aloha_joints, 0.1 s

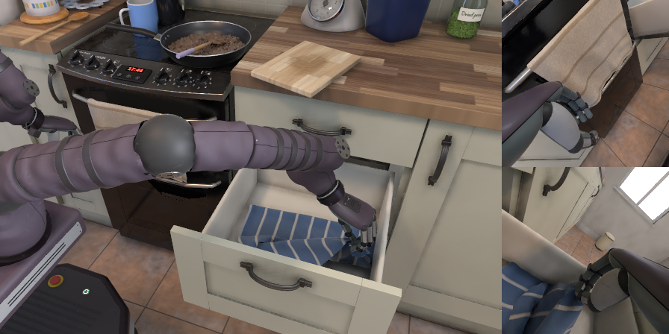R joints 81 46 40 67 84 -47 -94, 387 -837 632, -1 -13 -99, -4 -99 13, 0, tips 18 39 139, 23 49 143, 5 41 139, -13 42 136, -28 45 121. L joints -27 32 2 137 48 -27 -50, 416 24 645, 0 0 -100, -93 37 0, 25, tips 15 -22 140, 21 -61 141, 4 -62 141, -13 -62 136, -27 -65 120. Torso joints 329. Camera -300 -817 1391, 72 26 -64, 34 -94 0
[-0.479, 0.561, 0.030, 2.395, 0.845, -0.470, -0.866, 0.22, 0.015, -0.022, 0.140, 0.021, -0.061, 0.141, 0.004, -0.062, 0.141, -0.013, -0.062, 0.136, -0.027, -0.065, 0.120, 1.416, 0.808, 0.705, 1.164, 1.458, -0.819, -1.646, 0.00, 0.018, 0.039, 0.139, 0.023, 0.049, 0.143, 0.005, 0.041, 0.139, -0.013, 0.042, 0.136, -0.028, 0.045, 0.121, 0.329]

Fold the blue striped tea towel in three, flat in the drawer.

[-0.479, 0.561, 0.030, 2.396, 0.844, -0.470, -0.866, 0.22, 0.015, -0.022, 0.140, 0.021, -0.062, 0.141, 0.004, -0.062, 0.141, -0.013, -0.062, 0.135, -0.027, -0.065, 0.121, 1.421, 0.809, 0.702, 1.171, 1.453, -0.812, -1.639, 0.00, 0.019, 0.069, 0.124, 0.018, 0.025, 0.131, 0.005, 0.033, 0.135, -0.013, 0.042, 0.136, -0.028, 0.045, 0.121, 0.329]
